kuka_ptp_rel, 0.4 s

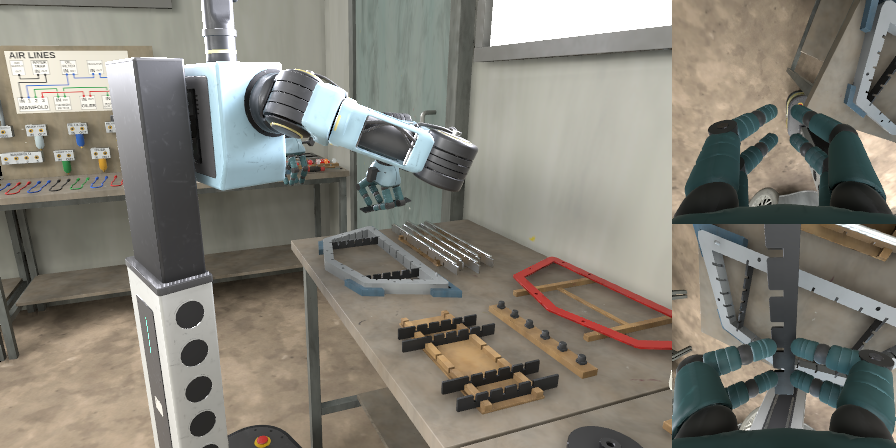R joints 61 42 -70 114 -104 84 -23, 413 -72 146, 0 26 -96, 0 -96 -26, 11, tips 19 -14 108, 19 14 108, -19 14 108, -19 -14 108. L joints 62 76 -67 118 -95 87 -49, 408 304 169, 0 -7 -100, 0 -100 7, 13, tips 19 14 131, 19 -14 131, -19 -14 131, -19 15 131. Torso joints 740. Base. Camera -394 -935 467, 59 75 -29, 78 -62 -2

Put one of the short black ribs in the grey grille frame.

R: PTP_REL {A1 -6.15, A2 2.15, A3 3.11, A4 1.53, A5 2.62, A6 -11.73, A7 -3.73}
R: GRIP(0.0)
L: PTP_REL {A1 -0.33, A2 -9.94, A3 3.11, A4 -5.24, A5 7.70, A6 -5.18, A7 2.59}
L: GRIP(12.4)
